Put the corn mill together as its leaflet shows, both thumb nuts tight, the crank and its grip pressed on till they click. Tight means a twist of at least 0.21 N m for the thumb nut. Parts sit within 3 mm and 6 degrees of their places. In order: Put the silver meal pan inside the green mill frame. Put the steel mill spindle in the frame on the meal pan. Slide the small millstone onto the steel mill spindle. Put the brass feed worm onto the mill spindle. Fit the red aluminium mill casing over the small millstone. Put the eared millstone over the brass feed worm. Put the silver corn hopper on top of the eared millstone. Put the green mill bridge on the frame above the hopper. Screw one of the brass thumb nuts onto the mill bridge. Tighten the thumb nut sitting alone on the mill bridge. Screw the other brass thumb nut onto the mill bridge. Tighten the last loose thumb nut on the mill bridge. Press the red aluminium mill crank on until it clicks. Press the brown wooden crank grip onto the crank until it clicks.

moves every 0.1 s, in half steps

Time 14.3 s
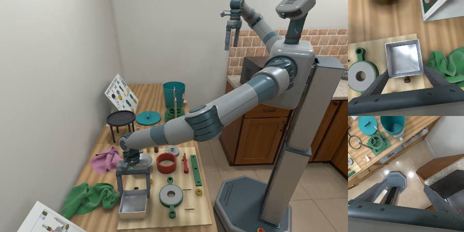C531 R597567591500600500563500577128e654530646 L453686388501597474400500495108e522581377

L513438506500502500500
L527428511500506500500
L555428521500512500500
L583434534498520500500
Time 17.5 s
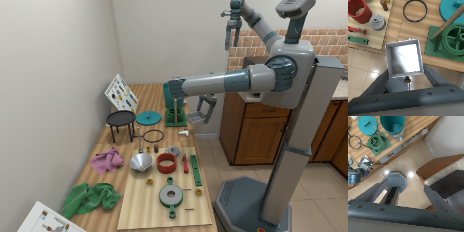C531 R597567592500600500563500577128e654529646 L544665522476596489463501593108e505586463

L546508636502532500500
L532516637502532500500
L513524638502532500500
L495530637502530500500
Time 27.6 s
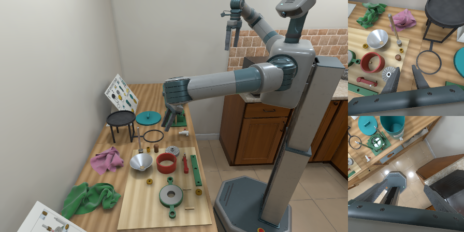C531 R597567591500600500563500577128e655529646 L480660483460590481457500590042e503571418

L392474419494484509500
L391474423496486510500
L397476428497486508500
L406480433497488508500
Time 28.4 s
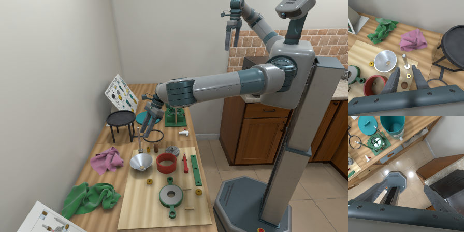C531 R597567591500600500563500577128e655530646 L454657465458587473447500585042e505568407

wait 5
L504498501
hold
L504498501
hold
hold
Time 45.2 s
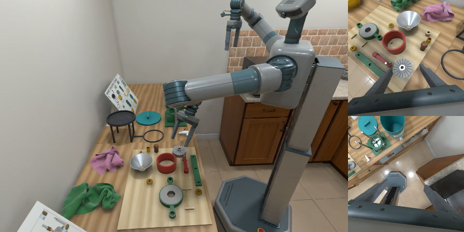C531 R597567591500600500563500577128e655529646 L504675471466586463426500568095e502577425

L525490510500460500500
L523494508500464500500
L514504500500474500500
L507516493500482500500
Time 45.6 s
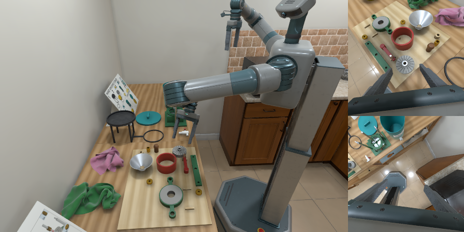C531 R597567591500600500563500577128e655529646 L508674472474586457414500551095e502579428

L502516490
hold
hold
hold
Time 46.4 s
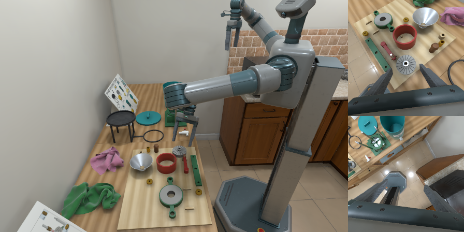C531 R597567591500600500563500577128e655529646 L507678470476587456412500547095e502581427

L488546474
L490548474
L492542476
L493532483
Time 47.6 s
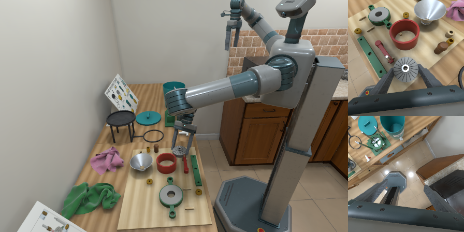C531 R597567591500600500563500577128e655529646 L505689465476587456412500547083e503586424

L502498498500500500490
L500498498500500500490
L500498498500500500490
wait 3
L502480500
L502462502
L502436511500502500500
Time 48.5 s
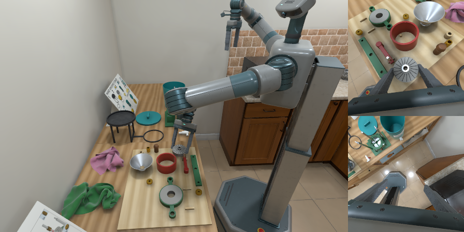C531 R597567591500600500563500577128e655529646 L504686465476587456412500547083e503585423

L504418523500506500500
L501402541500512502500
L500390559500518500500
L498384573500522500500
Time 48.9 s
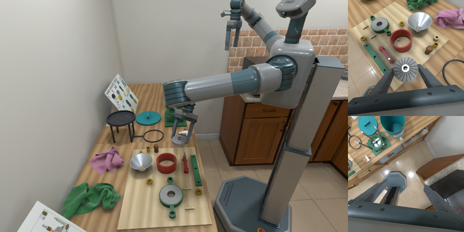C531 R597567591500600500563500577128e655529646 L505670472473587459416500553083e502577425

L497382579498524500500e488428559
L497384581498526502500e489426563
Re498502500 L497384581498526502500e494426562
L496386584500526500500e498428559
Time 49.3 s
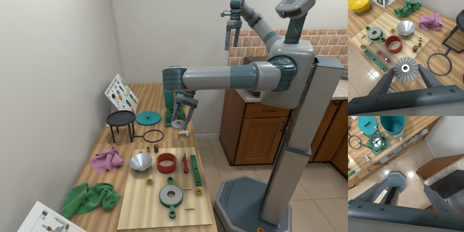C531 R597567591500600500563500577128e655529646 L504652486467587462424500565083e500565434

L495388588500526500500e503412567
L494392594500526500500e509402577
L495398601500526502500e513408581
L494408608500526502500e515428582
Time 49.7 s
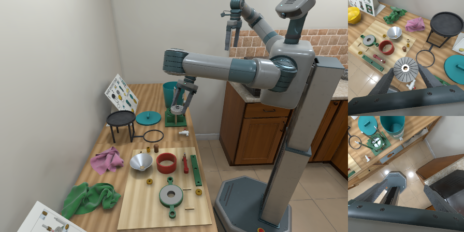C531 R597567591500600500563500577128e655529646 L503635501462587467435500576083e501551446

L491418614500526502500e516446584
L492428622500526500500e520460588
L495440627500526500500e523468593
L496452633502526500500
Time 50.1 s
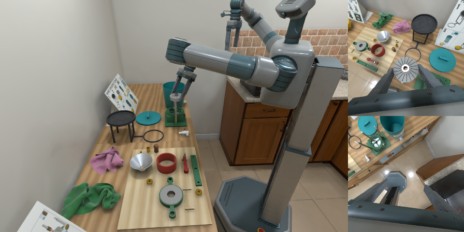C531 R597567592500600500563500577128e655529646 L501624522458587473446501584083e504543460

L495460637502526502500
L493470639502526502500
L493476639502526502500
L493478637502526500500
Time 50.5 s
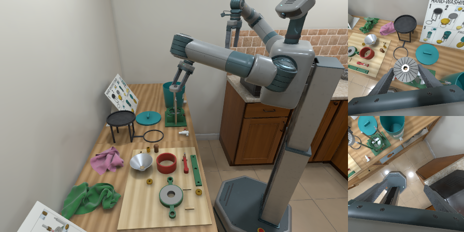C531 R597567592500600500563500577128e655529646 L500620545455587479459501591083e509541476

L496478631502526500500
L498488609502522502500
L498502583502516502500
L498518548502510502500
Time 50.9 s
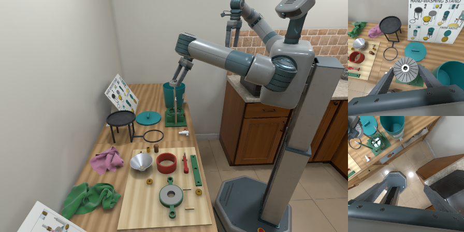C531 R597567592500600500563500577128e655529646 L500619563453587484469500595083e515542490

L497526520
L497522504
hold
hold
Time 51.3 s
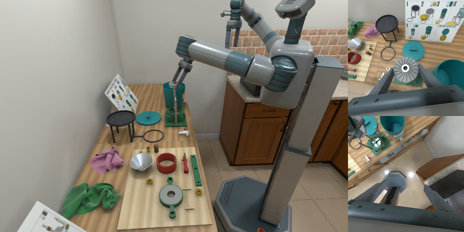C531 R597567591500600500563500577128e655529646 L499623564452587485471500596083e516545492

hold
hold
hold
hold
L499496494
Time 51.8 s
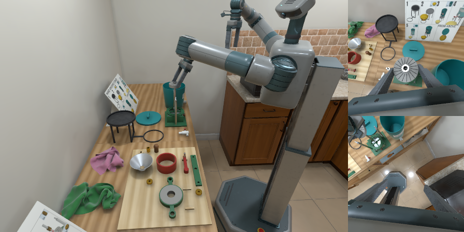C531 R597567592500600500563500577128e655529646 L499623564452587485471500596083e516545492

hold
L501494494
hold
hold
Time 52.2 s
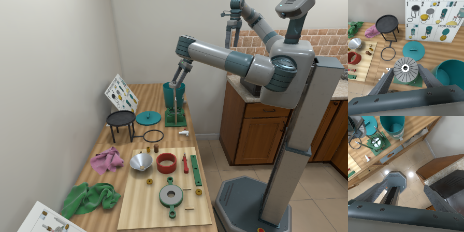C531 R597567592500600500563500577128e655529646 L499622564452587485471500596083e515545492

L503496496
hold
L503500496
L505504497
L506506499502500498500
L506506499
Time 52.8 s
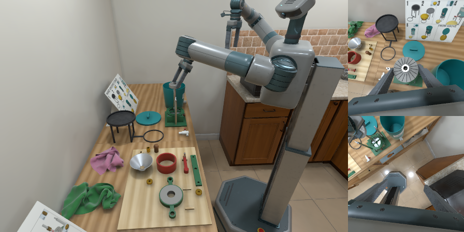C531 R597567592500600500563500577128e655529646 L499623564452587486471500596083e515546492

L502506498
L503506496
L501506496
L501506496
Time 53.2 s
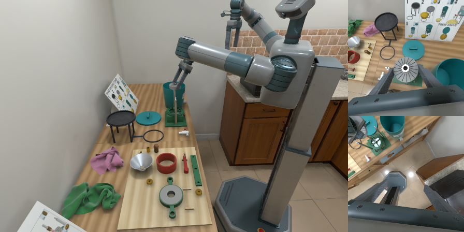C531 R597567592500600500563500577128e655529646 L499625564453587486471499596083e515547492

L501506496
L503508496
L503508496
L503508496
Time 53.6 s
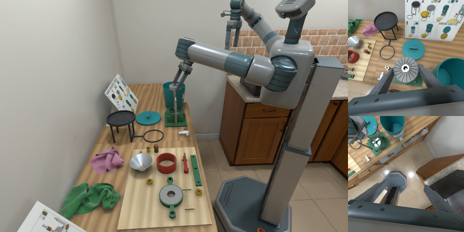C531 R597567592500600500563500577128e655529646 L499627564453587486471499596083e515548492

L503506496
hold
hold
hold
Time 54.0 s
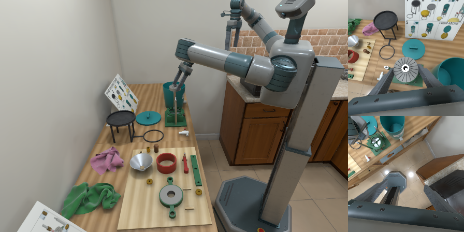C531 R597567592500600500563500577128e655529646 L499628564453587486471499596083e515548492

L501512496
L501528496
L501550496
L502566498
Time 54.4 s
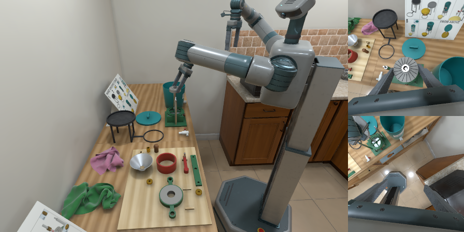C531 R597567592500600500563500577128e655529646 L499632564453587486471499596083e515551492

L502576498
L503578496
L503580494
L503580494
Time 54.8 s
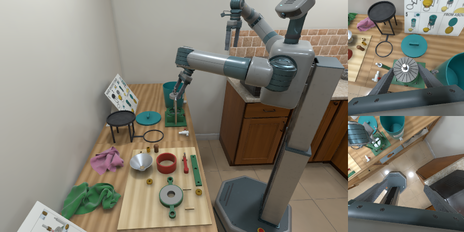C531 R597567592500600500563500577128e655529646 L499645564453587486470499596083e515559494

L503580496
L502576498
L502564500
L502552498
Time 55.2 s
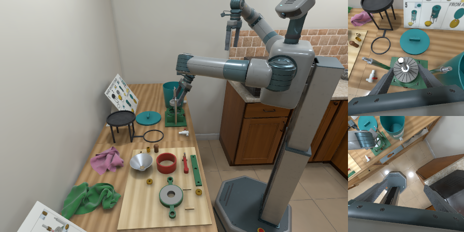C531 R597567592500600500563500577128e655529646 L499659564453587486471499596083e516568496

L501538496
L501528496
L501516496
hold
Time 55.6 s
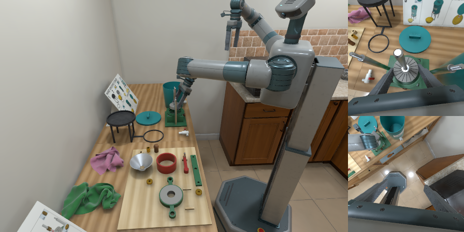C531 R597567592500600500563500577128e655529646 L499664564453587486471499596083e516571496

hold
hold
hold
L503496496500500500515
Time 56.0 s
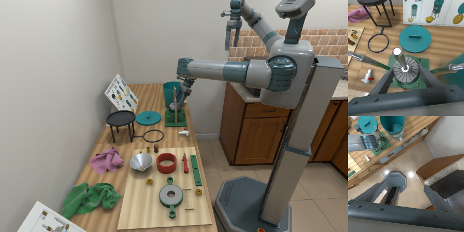C531 R597567592500600500563500577128e655529646 L499665564453587486471499596085e516572496

hold
hold
hold
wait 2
L508484499
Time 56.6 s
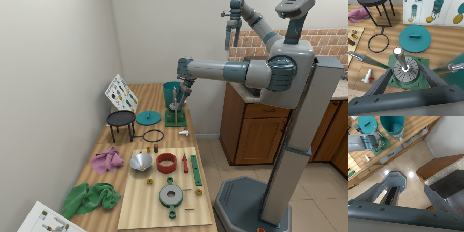C531 R597567592500600500563500577128e655529646 L499665564453587486471499596098e516572496

L520466503
L532444503
L541428497
L546412477500500498500
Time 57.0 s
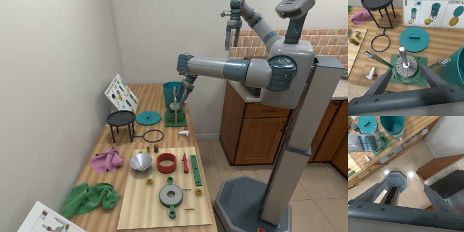C531 R597567592500600500563500577128e655529646 L504656564453587486471499596098e516567497

L551406452501500494500
L550400429501500492500
L549400413502500490500
L536406397502500490500
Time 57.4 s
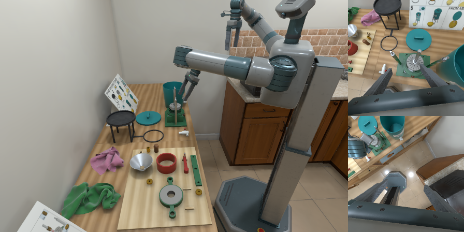C531 R597567592500600500563500577128e655529646 L512640554456589488471499596098e512556488

L522416384502498488500
L499436372502498488500e460452374
L478458364502498488460e463466358
L459480359502498488460e467482348
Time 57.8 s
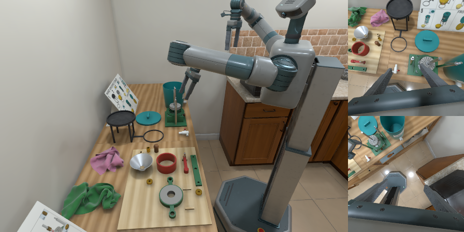C531 R597567592500600500563500577128e655529646 L512631534461592490471499596083e505547469

L449496359502498488460
L442506364502500490475
L439516370502500490500
L434526375502500490500
